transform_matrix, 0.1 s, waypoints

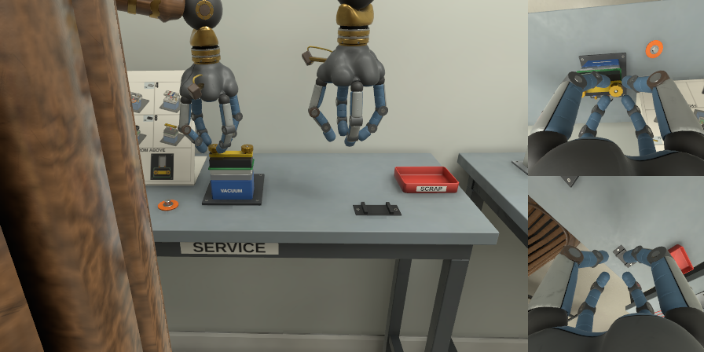R 561 -461 178, 0 0 -100, -6 -100 0, 44, tips 0 -32 179, 32 0 179, 0 32 179, -32 0 179. L 645 -177 141, 0 -1 -100, -55 84 -1, 38, tips 0 29 179, 28 0 178, 0 -29 179, -29 0 179. Base. Camera -231 -221 465, 90 -7 -43, -9 -100 -2
right matrix: 0.998 -0.064 -0.001 0.561 -0.064 -0.998 0.001 -0.461 -0.001 -0.001 -1.000 0.178; gripper: 0.044; thumb: 0.000 -0.032 0.179; index: 0.032 0.000 0.179; middle: 0.000 0.032 0.179; ring: -0.032 0.000 0.179
left matrix: -0.836 -0.548 -0.002 0.645 -0.548 0.836 -0.007 -0.177 0.006 -0.005 -1.000 0.141; gripper: 0.038; thumb: 0.000 0.029 0.179; index: 0.028 0.000 0.178; middle: 0.000 -0.029 0.179; ring: -0.029 0.000 0.179
base: 0.000 0.000 0.000

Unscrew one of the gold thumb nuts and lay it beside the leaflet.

right matrix: 0.998 -0.063 -0.001 0.562 -0.063 -0.998 0.000 -0.460 -0.001 0.000 -1.000 0.178
left matrix: -0.986 -0.169 0.002 0.646 -0.169 0.986 0.000 -0.177 -0.002 0.000 -1.000 0.140; middle: 0.000 -0.028 0.178; ring: -0.028 0.000 0.178
